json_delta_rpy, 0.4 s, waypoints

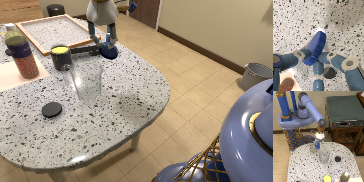R 224 -534 252, -13 -9 -99, 79 59 -16, 11, tips 0 -23 146, 8 5 146, -8 4 147. Camera 508 -92 530, -53 -51 -68, -75 66 9

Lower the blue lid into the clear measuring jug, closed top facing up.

{"arm": {"position": {"x": 57.9, "y": -54.0, "z": -10.5}, "rotation": {"roll": -2.5, "pitch": 3.3, "yaw": -0.1}, "grip": 0.07, "thumb": {"thumb_x": 0.0, "thumb_y": 1.2, "thumb_z": 0.3}, "index": {"index_x": -0.4, "index_y": -0.5, "index_z": -0.3}, "middle": {"middle_x": 0.5, "middle_y": -0.7, "middle_z": -0.2}}}
